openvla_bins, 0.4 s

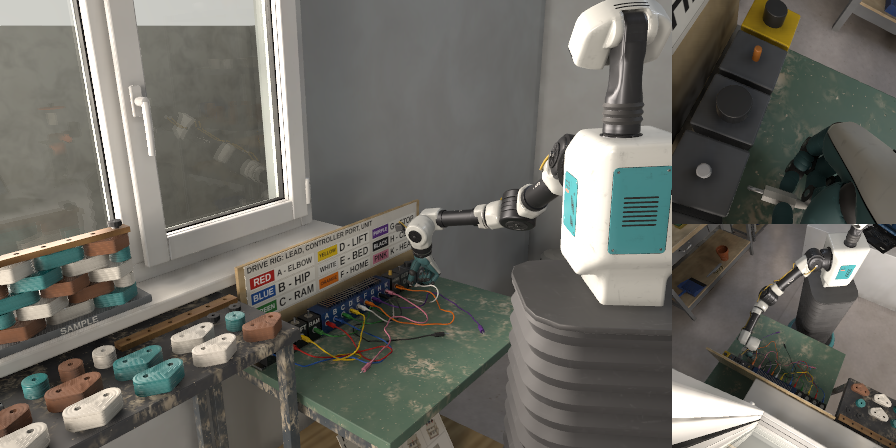R 258 208 1795, -35 92 20, 75 15 64, 2, tips 16 34 107, 19 57 108, 6 44 67, -10 42 60, -22 41 54. Base. Camera 783, -4 -95 -30

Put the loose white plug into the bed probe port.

124 126 132 144 123 143 1 128 128 128 128 128 128 128 128 128 128 128 128 128 128 128 128 128 128
